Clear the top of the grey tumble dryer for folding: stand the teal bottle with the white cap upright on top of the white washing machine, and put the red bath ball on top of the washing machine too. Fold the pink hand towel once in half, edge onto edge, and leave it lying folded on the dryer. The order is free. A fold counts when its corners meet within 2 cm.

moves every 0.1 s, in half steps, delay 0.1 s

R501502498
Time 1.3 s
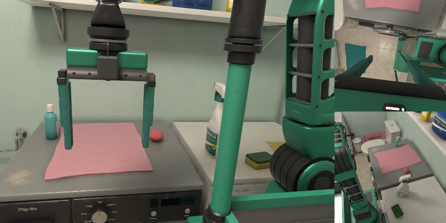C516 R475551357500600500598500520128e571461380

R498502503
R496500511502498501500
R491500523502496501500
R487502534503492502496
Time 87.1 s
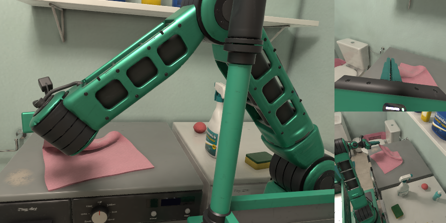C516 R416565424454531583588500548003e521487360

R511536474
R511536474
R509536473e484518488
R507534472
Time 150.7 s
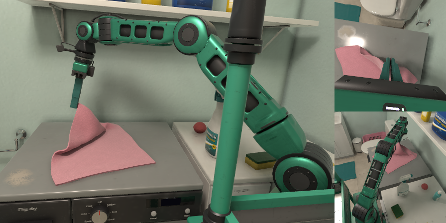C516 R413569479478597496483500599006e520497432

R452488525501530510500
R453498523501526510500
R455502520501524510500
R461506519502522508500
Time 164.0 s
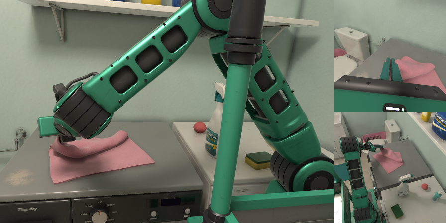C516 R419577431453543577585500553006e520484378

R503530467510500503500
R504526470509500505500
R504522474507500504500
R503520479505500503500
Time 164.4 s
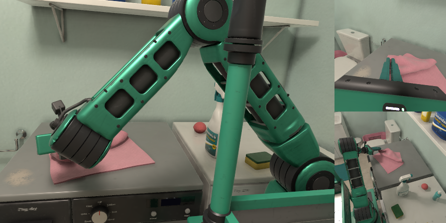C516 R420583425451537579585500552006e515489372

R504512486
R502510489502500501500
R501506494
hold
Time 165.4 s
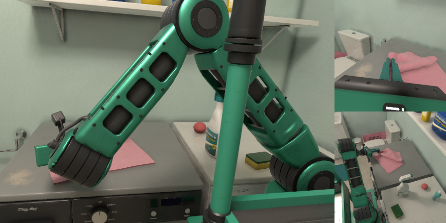C516 R420586422451534580585500552006e512493369

R500516484503500502500e488516486
R502518478505500503500e486520480
R502518478505500503500e486522477
R502518478505500503500e484524476
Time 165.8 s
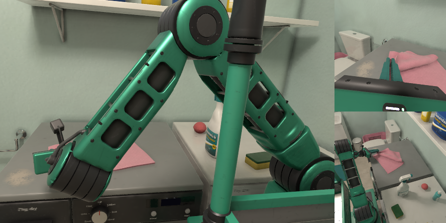C516 R420589419450531581585500552006e511496362

R503518479505500503500e484526476
R502516480505502503500e486524477
R502516480505500503500e487524476
R502512485505500503500e491518480
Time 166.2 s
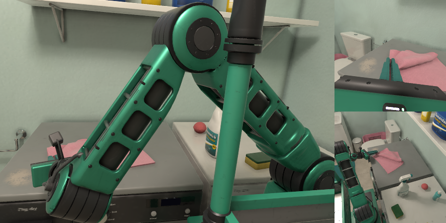C516 R421592415450527582585500552006e509500354

R503508488e493512489
Re494506499
hold
hold
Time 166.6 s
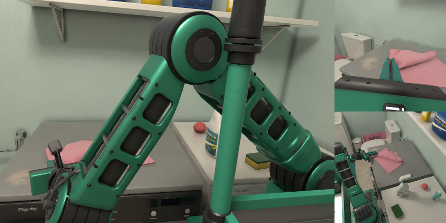C516 R421594413449524583585500552006e509503349

hold
hold
R499502497500500500512
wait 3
R501500498500500500506
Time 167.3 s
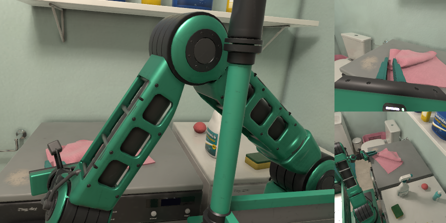C516 R421594413449525583585500552018e509503349

R503500495
R505500491500500500510
R505500487
R507500488500500500512
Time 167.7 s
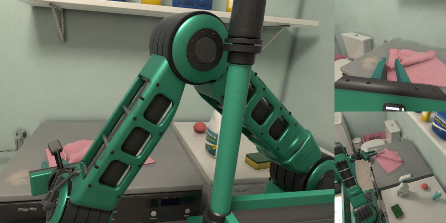C516 R422594412449525583585500552034e509503348

R507498488
R506496490
R505494491
R503492495501500498505
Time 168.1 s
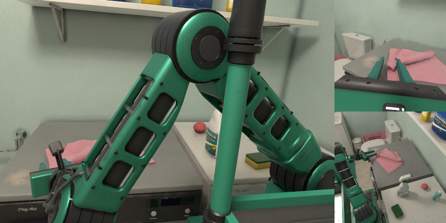C516 R423593410449525583585500552046e510502348

R500486496
R500480496502500501505
R499472497
R501468498498500499500
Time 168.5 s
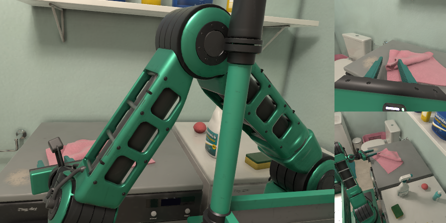C516 R423590409449524583585499552056e511500348

R501466498493500496500
R501466498490498494504
R500466500490498494500
R499472502490498494500
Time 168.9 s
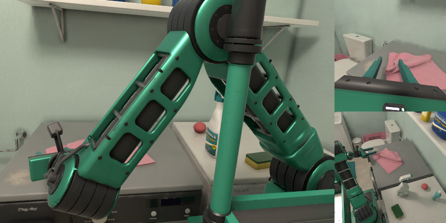C516 R424583409450529581585500553060e517493352

R497478501491500495500
R496482500493500496500
R497488498495498497500
R498490499497498498504
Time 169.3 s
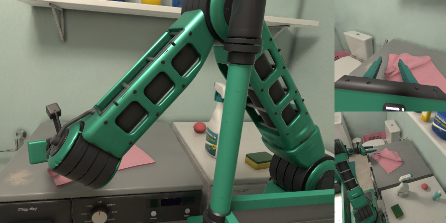C516 R423577410450536579585500553060e522487356

R500496500498500499500
hold
hold
R499500497500500500497
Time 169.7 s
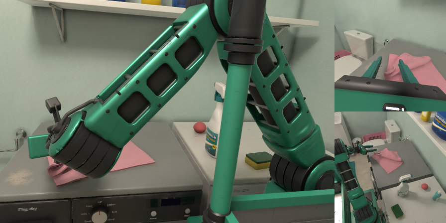C516 R423576410450538578584500554064e523486358

hold
hold
R499502497500500500507
hold
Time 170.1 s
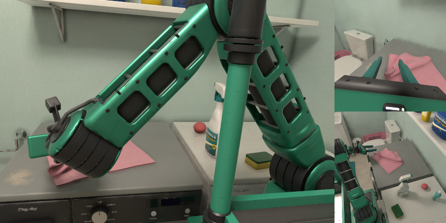C516 R423576410450538578584500554061e523486358

hold
R501500503498500499500
R501498510496498495500
R499498521492496493505
R499498530487494490504
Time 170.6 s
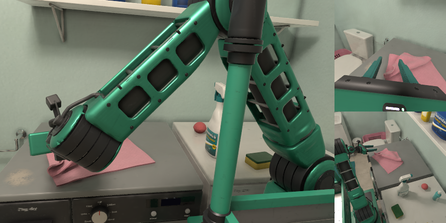C516 R423576412450541577584499555066e524485359

R499500541482494487500
R499498548477492484500
R500502554476490481500
R501504552475490480500
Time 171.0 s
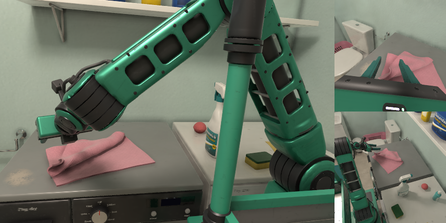C516 R422575421452555568581499558065e530478370

R499504556472490481503
R498500555474490482505
R499502553474490482500
R498506555475490480506
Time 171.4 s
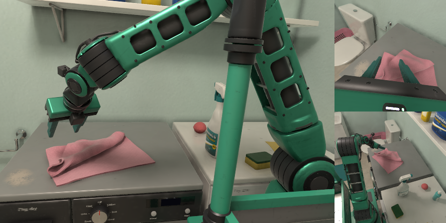C516 R422576433457573553577499564065e537473382

R498510557476488478500
R497512556477488477500
R498514555478488478500
R497518552478488478504
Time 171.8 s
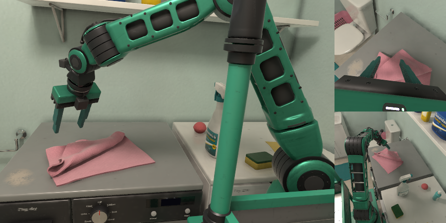C516 R421578445466587537571498570071e536474392

R496524554478488478500
R496526554478488478500
R498530555479486476500
R500530551481488477503
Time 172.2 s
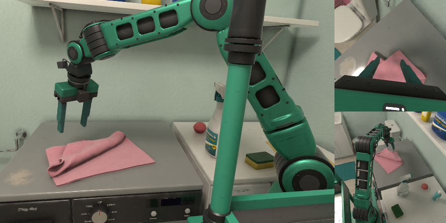C516 R420582457479596520564498577075e528480404

R500532547480488479500
R501532545482488480500
R500528539485490482500
R500522528488494486500
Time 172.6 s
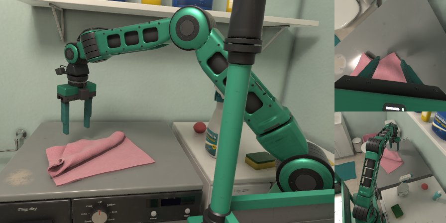C516 R420589467494600506557499582078e517492416

R499516521490496489500
R499512513494496494504
hold
hold
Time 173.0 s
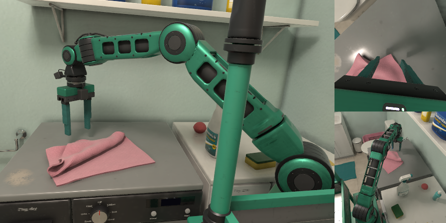C516 R420591472500600500554500584078e511502423

hold
hold
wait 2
R499506497500504500500
R498514496500508500504
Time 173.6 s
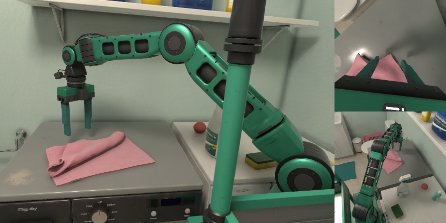C516 R420592472500600500554500584082e510502424

R500526496500514500500
R501532494500516500500
R502536497500514500497
R502534501500508500500
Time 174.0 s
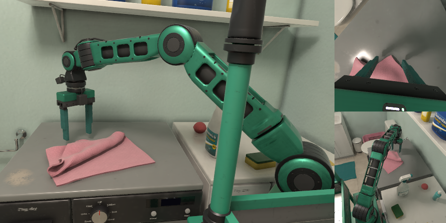C516 R420597471500600500562500579086e510503424

R503526499
R502518497
R500510496
hold
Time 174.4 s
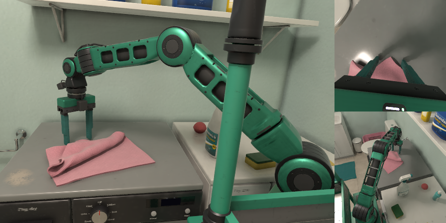C516 R420602471500600499564500577083e509504425

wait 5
R501502498
R501504498
hold
R500504496
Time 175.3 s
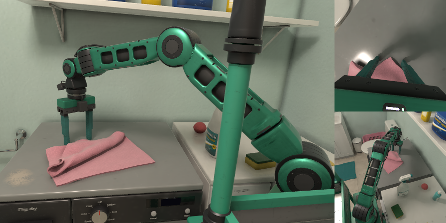C516 R420602471500600500564500577083e509505425

R500504496
R499506497
hold
R501504498
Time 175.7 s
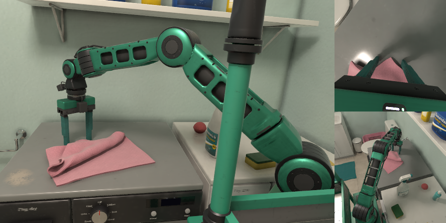C516 R420603471500600499564500577083e509505425

R502504497
R502506497
R501500498
hold
